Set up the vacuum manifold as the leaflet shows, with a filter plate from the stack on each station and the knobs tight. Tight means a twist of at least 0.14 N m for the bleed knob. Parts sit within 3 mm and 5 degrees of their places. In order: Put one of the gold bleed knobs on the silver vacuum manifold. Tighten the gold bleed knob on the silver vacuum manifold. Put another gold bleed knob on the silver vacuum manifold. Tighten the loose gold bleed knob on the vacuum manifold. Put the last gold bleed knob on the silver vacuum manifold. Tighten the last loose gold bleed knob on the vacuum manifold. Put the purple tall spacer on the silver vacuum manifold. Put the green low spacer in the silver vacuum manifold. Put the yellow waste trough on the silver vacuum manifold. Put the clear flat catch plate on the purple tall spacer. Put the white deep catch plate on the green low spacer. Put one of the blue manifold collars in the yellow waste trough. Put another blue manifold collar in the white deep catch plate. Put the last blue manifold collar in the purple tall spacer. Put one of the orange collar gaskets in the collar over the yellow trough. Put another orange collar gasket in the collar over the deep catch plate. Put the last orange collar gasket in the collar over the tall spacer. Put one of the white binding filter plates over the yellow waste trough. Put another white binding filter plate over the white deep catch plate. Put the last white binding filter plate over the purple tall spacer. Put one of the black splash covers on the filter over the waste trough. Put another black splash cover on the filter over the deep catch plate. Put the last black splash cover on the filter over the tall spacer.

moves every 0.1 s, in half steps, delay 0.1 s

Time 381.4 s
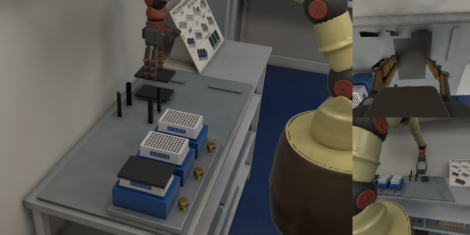C532 R486683621500600499530501595089e563563570

R518486385
R516488384497500498500
R516490384
R514490387
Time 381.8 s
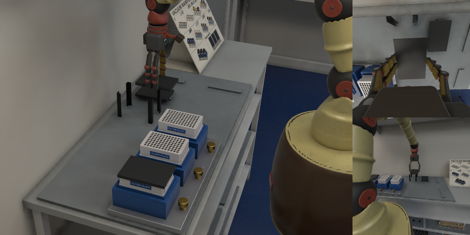C532 R489681598501600498530501595089e568555558

R515490385
R514492383496500500500
R514492383
R514492383
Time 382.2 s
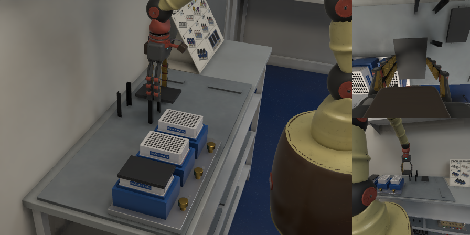C532 R491680575500600497530502595089e572550547

R516492384497500498500
R515492385
R512492386
R511492388496500500500
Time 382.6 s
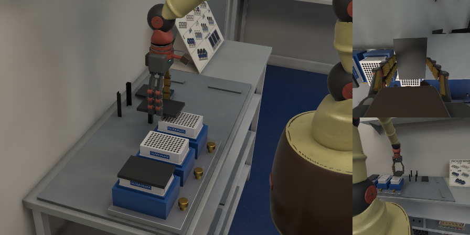C532 R493679552501600497530503595089e576546537

R513490389
R513488393496500500500
R514490403
R512492414496500500500
